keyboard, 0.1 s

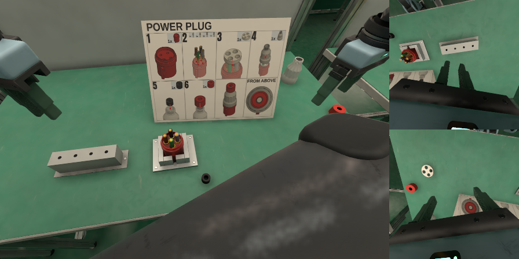R 331 267 304, -1 100 0, -88 -1 -47, 89. L -276 223 206, 0 100 0, -97 0 23, 22. Camera 453, 0 81 59, 100 0 0

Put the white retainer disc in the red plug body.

R> d16 f9 w1 x3
